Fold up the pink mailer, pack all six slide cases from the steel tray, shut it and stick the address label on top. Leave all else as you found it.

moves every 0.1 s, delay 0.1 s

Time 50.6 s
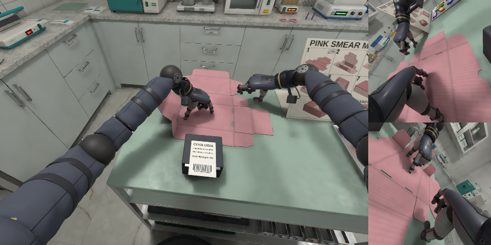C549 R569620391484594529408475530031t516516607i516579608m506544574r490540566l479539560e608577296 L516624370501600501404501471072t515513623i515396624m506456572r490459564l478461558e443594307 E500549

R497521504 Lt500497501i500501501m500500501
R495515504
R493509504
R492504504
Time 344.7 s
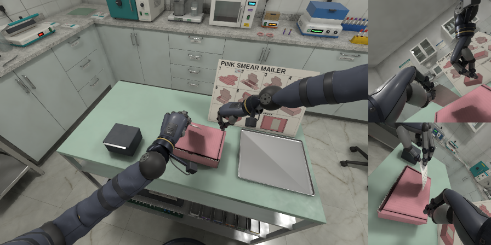C549 R540628355499600501417499556000t515554620i523547624m505547623r490543556l478542551e606529297 L502614349528565571476576440000t516463623i524453624m506451624r490457556l478458551e420627260 E500549

Rt504520488i496487493m499488493 L527503502504498498500e532507494
Rt504520488l501499501
Ri496486493
Rt504523485i496485492m499487491 L498499500
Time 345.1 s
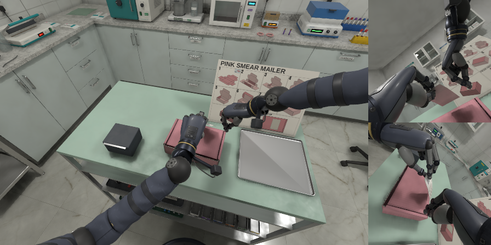C549 R543627352499600500417499556000t515554620i523548624m506547623r490543557l478542552e607529296 L517615351527558577481581445000t516463623i524453625m506451624r490457556l478458551e435631257 E500549

hold
Rt504523485m499486491
R501501500t505526482i495484491m499485490r500500499l500501500
R501501500l500501499 L500499500
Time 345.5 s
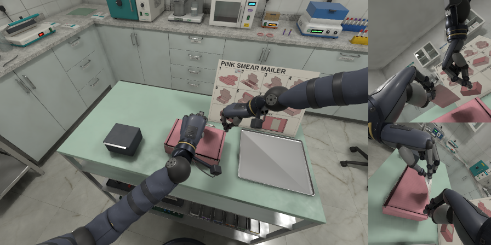C549 R543627353499600500417499556000t515554620i523547624m505547623r490543557l478541552e607529296 L517615351527558577481581445000t516463623i524453625m506451624r490457556l478458551e435631258 E500549

hold
hold
hold
L500501500501499500500
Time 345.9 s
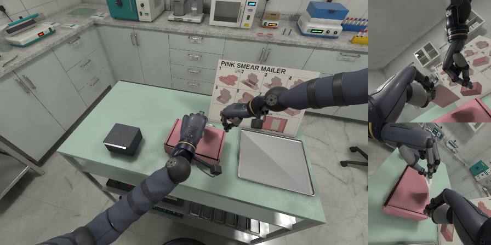C549 R544627352499600500417499556000t515555619i523547624m505547623r490543556l478542551e607529296 L517614351527558577481581445000t516463623i524453625m506451624r490457556l478458551e435631258 E500549

L500505499501496501500
L499509499500492502500
L500512499500492502500t502491498i498506498
L500513498500494501500
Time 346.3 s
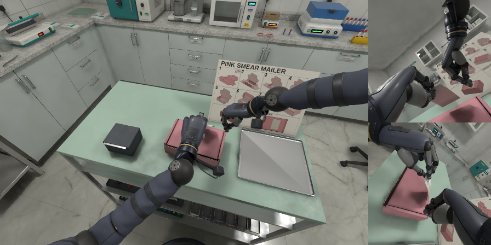C549 R544627352499600500417499556000t515555619i523547624m505547623r490543556l478542551e608529296 L517617351521558579484581444000t516463623i524453625m506451624r490457556l478458551e439632255 E500549

L499514496500496500500
R496500501501499500500 L498514494
R480500509502495503500 L497514492
R463501517503491506500 L496514490
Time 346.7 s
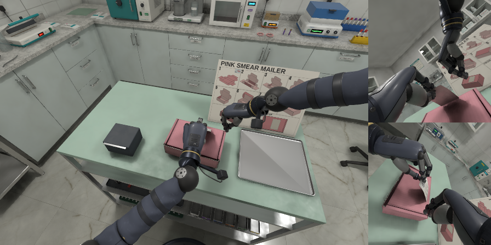C549 R543627353499600501417499556000t515555619i523547624m505547623r490543556l478542551e607529296 L516622349516558580487581443000t516464624i524453625m506451624r490457556l478458551e442633250 E500549

R456504521504490507500 L496516490
R457506520504490507500 L497517491
R470511514503493505500 L497517493e493501494
R486517506502497503500 L497515495
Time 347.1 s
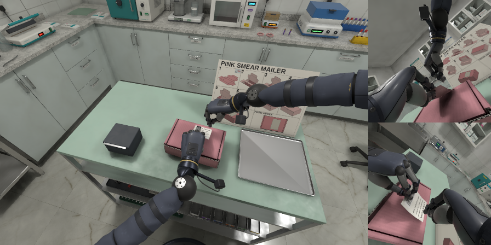C549 R528628360491599504411490545000t515555619i523547624m505547623r490543556l478542551e602543303 L515628345516558580487581444000t516464624i524453625m506451624r490457556l478458551e439634245 E500549

R495519501 L498509497
R499518498
R499515498 L501501499
R499512500
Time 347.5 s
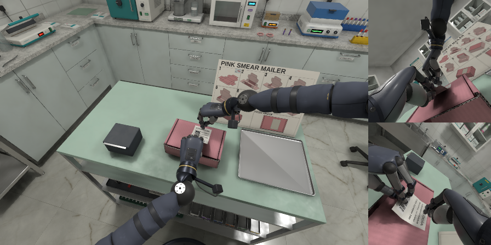C549 R521636362487599506410486540000t515555619i523547624m505547623r490543556l478542551e600551305 L514633344516558580487582444000t516464624i524453625m506451624r490457556l478458551e438634244 E500549

R499510501 L500500500
R500509501
R501511500
R501515499
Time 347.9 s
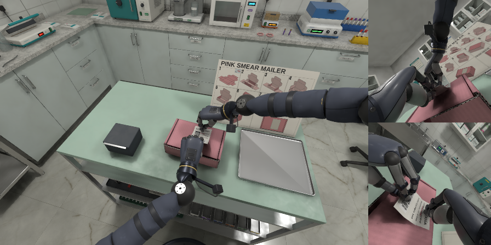C549 R521640363487599506410485540000t515555619i523546623m505546623r490543556l478542551e599555306 L514633344516558580487581444000t516464624i524453625m506452624r490457556l478458551e438634244 E500549

Lt502489496m500503499
hold
hold
Lt501495498i498503499m500501499
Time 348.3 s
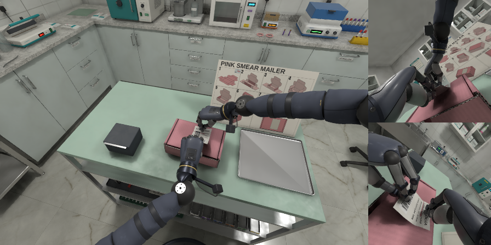C549 R520640363486599507410484540000t515555619i522545623m505546622r490543556l478542551e599555307 L514634344516558580487582444000t516464624i524453625m506452624r490457556l478458551e438634245 E500549

L500500500t500500501i500499500m499500500
L500500499t500501500m500498500
L500500497t500502500i501497501m500497500
L500500496t500503499i501494501m500495500
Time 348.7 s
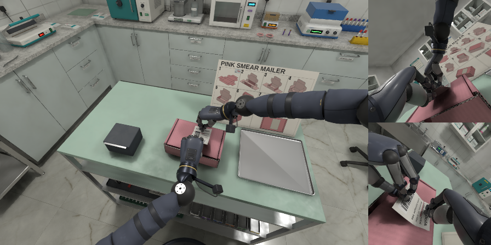C549 R520640363486599507410484540000t515555619i522545623m505545622r490543556l478542551e599555307 L514633344516558580487582444000t516466625i523454624m506451624r490457556l478458551e438634245 E500549

R503515499 L499500495t500506499i502486501m500489500r500501502l500501501
L498500494t499513499i502479501m500484501r500504504l500500503
Rm499490494 L498499492t498513499i501483500r500501505l500501503
Ri496487493 L499499491t497511499i499490500r500501503l501502506
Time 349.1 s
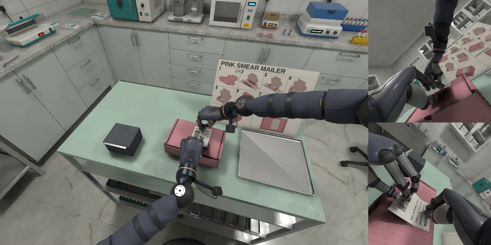C549 R520640363486599507410484540000t515555619i522544622m505542620r490543556l478542551e599555306 L514634342516558580487582444018t517474625i525442626m506439624r490458558l478459552e437634243 E500549

L499499491t497509499m500497501r500499504
L498499491t497507499l500500503
L497499491t498502500m500499500r500500503l500500502
L498501495t500493501
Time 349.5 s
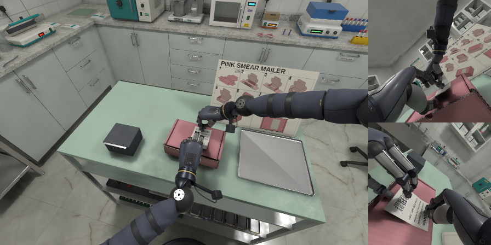C549 R520640363486599507410484541000t515555619i522544622m505542620r490543556l478542551e599555307 L513634339516557580487582444037t515484624i524432626m506432626r490459563l478461558e436634241 E500549

L499501498t501490501r500500502
L500501500r500501501
L500501501r500501501
hold
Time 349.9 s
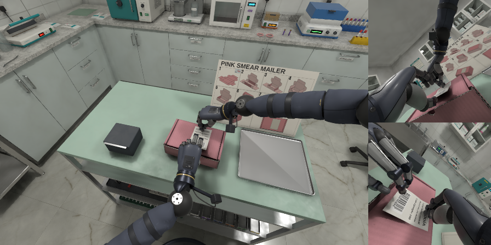C549 R520640364486599507410484541000t515555619i522544622m505542620r490543556l478542551e599556307 L512633337516558580487582444029t515476624i524432626m506432625r490459565l478461559e435634239 E500549

hold
hold
hold
L500502504
hold
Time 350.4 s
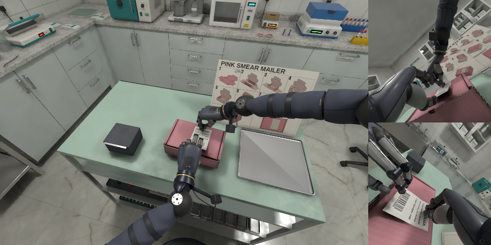C549 R520640364486599507410484541000t515555619i522544622m505542620r490543556l478542551e599556307 L512633337516558580487582444028t515475625i524432626m506432625r490460566l478461559e435634239 E500549

L501502504
L501502503
hold
hold
R504501498 L493494495499501501500
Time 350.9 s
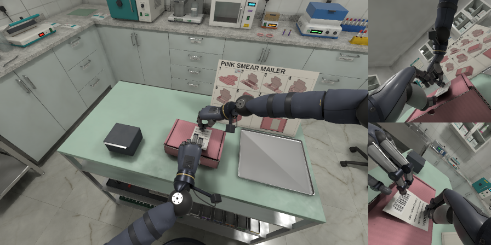C549 R520640364486599507410484541000t515555619i522544622m505542620r490543556l478542551e599556307 L512634337516558580487582444028t515475625i524432626m506432625r490460566l478461559e435634239 E500549

R504489497 L484487490498502501500
R499484494 L471482495495504501500e466493501
R495486489 L460479503492507502500e450486517
R494497486 L454479508490509503500e439478528
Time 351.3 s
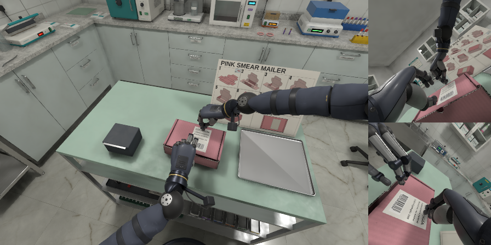C549 R521637361487599506410485540000t515555619i523545623m505542620r490543556l478542551e600550305 L507630334517560578485580442028t515475625i524432626m506432625r490460566l478461559e426633236 E500549

R494507488 L454481511489510503500e435468532
R497512494 L455481511489510503500e434458532
R501513499 L456481510489509503500e436448528
R502513499 L456481510489509504500e440440523
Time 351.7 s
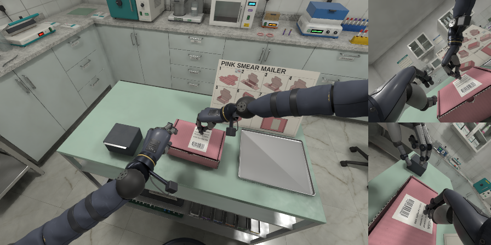C549 R519637357487599506410486540000t515555619i523545623m505542620r490543556l478542551e600548306 L486621337525573564471568433028t515475625i524432626m506431625r490460566l478461559e399619249 E500549

R501511499 L459481509489509503500
R500509499 L474488505493506501500
R500508499 L491497503497502500500
R501498499
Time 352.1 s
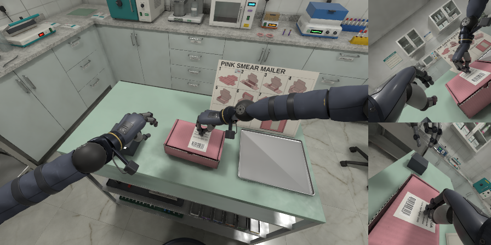C549 R519640358487599507410485541000t515555619i522544622m505542620r490543556l478542551e600551307 L470614341528582550460558429028t515475625i524432626m506431625r490460566l478461559e378597257 E500549

R500488498
R497484494
R494488487
R494497484
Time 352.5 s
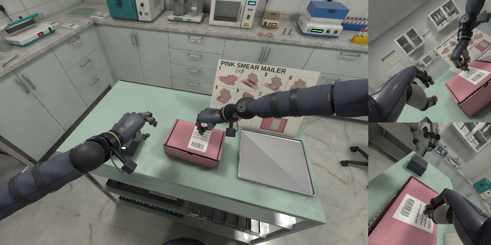C549 R519636355487599506410486540000t515555619i523545623m505542620r490543556l478542551e599546305 L469614341528582549460557428028t515475625i524432626m506431625r490460566l478461559e378596256 E500549

R496506486
R498512492
R499512498
R500512500 L500500500
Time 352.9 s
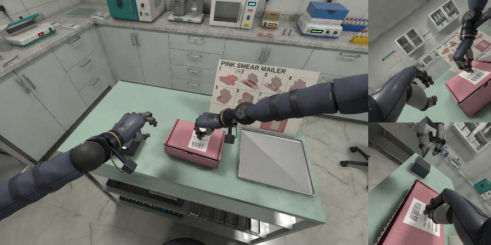C549 R517638350487599506410486540000t515555619i523545623m505542620r490543556l478542551e598543306 L470614341528582550460557428028t515475625i524432626m506431625r490460566l478461559e378596257 E500549

R500512500
R501508500
R501506500
R501497501
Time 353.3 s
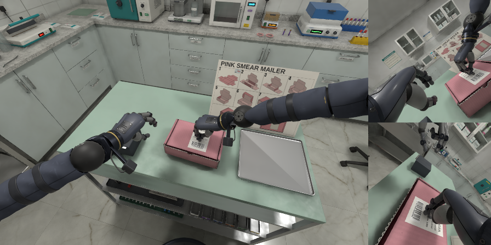C549 R517640351487599507410485540000t515555619i522544622m505542620r490543556l478542551e597546308 L470614341528582550460557428028t515475625i524432626m506431625r490460566l478461559e378596257 E500549

R501487500
R498483494
R496488485
R495498482
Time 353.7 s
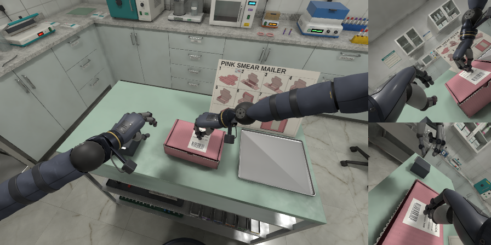C549 R516636349487599506410485540000t515555619i523545623m505542620r490543556l478542551e597541306 L469614341528582549460557428028t515475625i524432626m506431625r490460566l478461559e378596256 E500549

R495507485
R497512493
R500513498
R500512500
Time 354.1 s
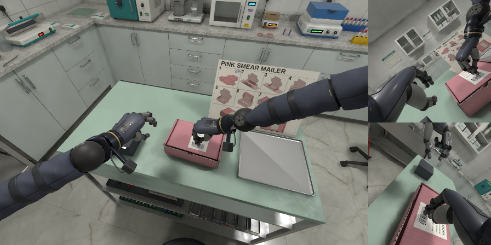C549 R515638343487599506410486540000t515556619i523545623m505542620r490543556l478542551e594538308 L470614341528582550460557428028t515475625i524432626m506431625r490460566l478461559e378596257 E500549

R500512500
hold
R502508500
hold
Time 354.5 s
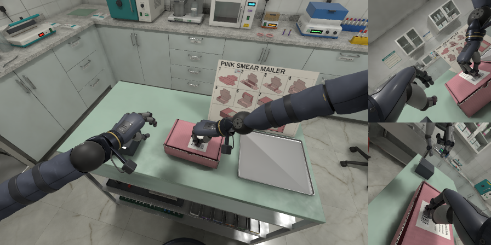C549 R514641344486599507410485540000t515555619i522544622m505542620r490543556l478542551e594541309 L469614341528582550460557428028t515475625i524432626m506431625r490460566l478461559e378596257 E500549

hold
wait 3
L500500501
hold
L500500501
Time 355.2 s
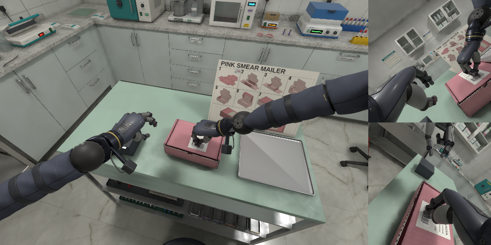C549 R514641344486599507410485540000t515555619i522544622m505542620r490543556l478542551e594541308 L469614341528582550460557428028t515475625i524432626m506431625r490460566l478461559e378596257 E500549

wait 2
R502494500t505524483i496488494m499491494
R503480500t503512492i499497498m500500499r500499502l500499501
R510466495501501501500t501485503i502513502m501516503r500496504l501499503
R519460486501501502500t500467506i503526503m501526505r500498508l501497506
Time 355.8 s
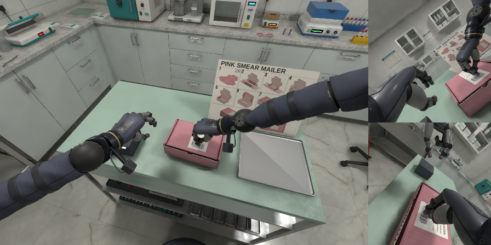C549 R515637343487599506410486540000t515556619i523545623m505543620r490543557l478542551e595537307 L469614340528582549460557428028t515475625i524432626m506431625r490460566l478461559e378596256 E500549

R526461480501501503500t500464507i501524503r500499507l501498507
R529468480501502503500t499464508
R525480485500502502500i499513501m501519505r500500502l500500502
R518490489500502501500r500500501l500500501e523500479
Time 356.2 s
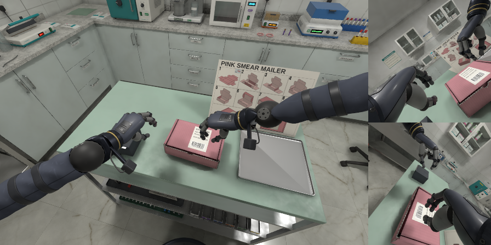C549 R525621337483598509411481542026t516526624i525569626m506566624r490540565l479539559e608526295 L469613341528582550460557428028t515475625i524432626m506431625r490460566l478461559e378596257 E500549

R514494491500502500500e522505480
R516493491500503500500t500499500e524507477
R518492489501503501500e524508475
R521491487501503501500e528513469
